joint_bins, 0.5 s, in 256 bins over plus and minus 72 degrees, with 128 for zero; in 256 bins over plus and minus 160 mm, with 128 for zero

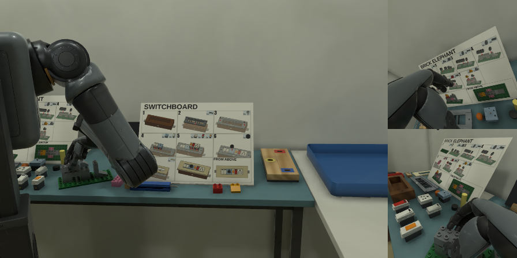R joints -19 27 -5 125 48 -58 15, 447 -206 831, -2 53 -85, 100 9 3, 23, tips 16 28 123, 25 67 124, 6 68 124, -14 43 56. L joints 95 37 -79 82 -114 72 -109, 603 -58 1044, 0 0 -100, -100 0 0, 96, tips 17 13 122, 29 -106 123, 6 -107 125, -18 -107 121. Torso joints 672. Base. Camera -830 -177 1286, 89 -36 -27, -38 -92 -3

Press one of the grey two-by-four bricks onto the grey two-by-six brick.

128 127 127 126 128 130 127 23 128 128 128 128 128 128 128 128 128 128 128 128 128 128 128 127 128 128 128 255 128 128 128 128 128 128 128 128 128 128 128 128 128 128 128 128
